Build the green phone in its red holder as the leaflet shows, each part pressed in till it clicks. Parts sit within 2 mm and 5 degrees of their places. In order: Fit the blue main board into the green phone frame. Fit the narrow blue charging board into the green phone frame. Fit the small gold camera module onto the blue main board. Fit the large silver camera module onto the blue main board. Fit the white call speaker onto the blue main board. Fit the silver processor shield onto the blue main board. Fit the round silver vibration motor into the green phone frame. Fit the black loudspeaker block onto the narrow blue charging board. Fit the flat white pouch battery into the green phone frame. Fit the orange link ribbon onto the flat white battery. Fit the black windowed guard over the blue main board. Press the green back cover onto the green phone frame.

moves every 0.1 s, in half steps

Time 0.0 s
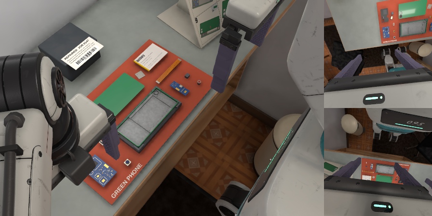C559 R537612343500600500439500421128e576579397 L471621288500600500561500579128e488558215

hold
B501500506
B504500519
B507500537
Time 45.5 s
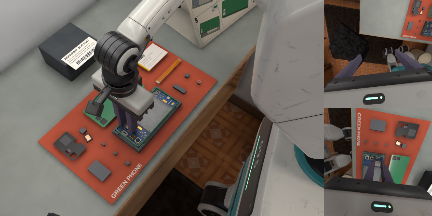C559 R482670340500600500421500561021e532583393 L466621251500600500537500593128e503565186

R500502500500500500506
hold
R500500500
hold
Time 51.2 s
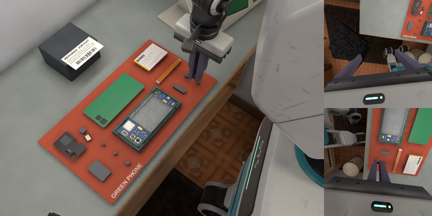C559 R524666375500600500421500561009e583593419 L466622251500600500537500593128e503565186

R416504472e410456478
R411510469
R416510470499502502500
R435508480
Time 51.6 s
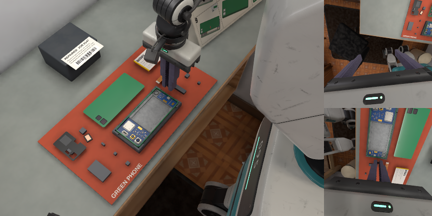C559 R505668368501600500421501561009e563586414 L466622251500600500537500593128e503565186

R458504488
R478502493
R489502497
R493500498
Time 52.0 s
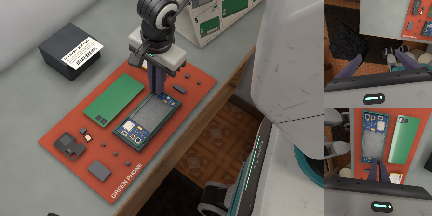C559 R499668366500600500421500561009e558586411 L466621251500600500537500593128e503565186

R498500499
hold
hold
hold
R502506500
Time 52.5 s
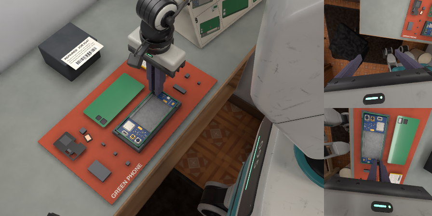C559 R499668366500600500421500561009e557586411 L466621251500600500537500593128e503565186

R502510500
R502508501
R502504500500500500514
R500502500500500500506
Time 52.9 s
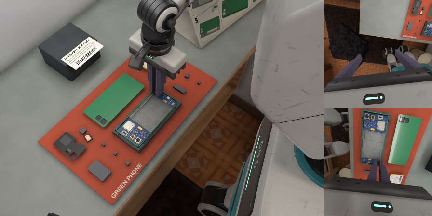C559 R499670366500600500421500561009e557586412 L466621251500600500537500593128e503565186

hold
R500500500
hold
R502498493
